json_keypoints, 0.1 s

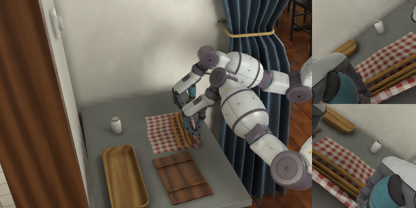R 737 -290 902, 0 0 -100, 96 27 0, 0, tips 21 48 154, 30 61 154, 5 60 154. L 695 -102 913, 0 1 -100, -96 -27 0, 0, tips 22 -49 154, 31 -64 155, 5 -58 153. Base. Camera 653 1311 1912, 11 -85 -52, -99 -8 -9
{"right": {"points": [737.5, -290.4, 1022.1, 727.7, -293.2, 902.1, 747.0, -287.7, 902.1], "thumb": [20.6, 47.9, 154.1], "index": [30.0, 60.8, 154.3], "middle": [5.2, 59.7, 154.1]}, "left": {"points": [695.1, -103.0, 1033.2, 684.9, -105.0, 913.2, 704.1, -99.6, 913.1], "thumb": [21.8, -49.4, 153.7], "index": [30.5, -64.4, 155.5], "middle": [5.4, -58.2, 153.2]}, "base": [0.0, 0.0, 0.000]}

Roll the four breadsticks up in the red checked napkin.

{"right": {"points": [753.0, -285.4, 1028.7, 743.6, -288.2, 908.6, 762.8, -282.7, 908.7], "thumb": [24.9, 82.3, 138.7], "index": [28.3, 40.4, 145.0], "middle": [6.7, 50.3, 148.6]}, "left": {"points": [713.4, -98.0, 1041.0, 703.3, -100.1, 921.1, 722.8, -94.7, 921.0], "thumb": [25.0, -81.4, 139.4], "index": [28.2, -40.4, 144.6], "middle": [6.7, -50.5, 148.7]}, "base": [0.0, -0.1, 0.000]}
